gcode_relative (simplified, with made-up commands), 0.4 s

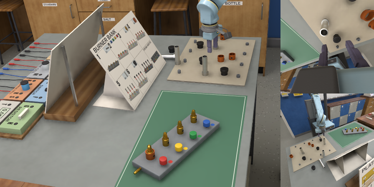R 498 -179 136, 0 1 -100, -31 -95 0, 44. Base. Camera 261 1320 860, 31 -80 -52, -95 -30 -11

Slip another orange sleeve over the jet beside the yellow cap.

G91 G1 X-13.6 Y-86.6 Z-6.1 A0.2 B0.0 C0.9 S44.1
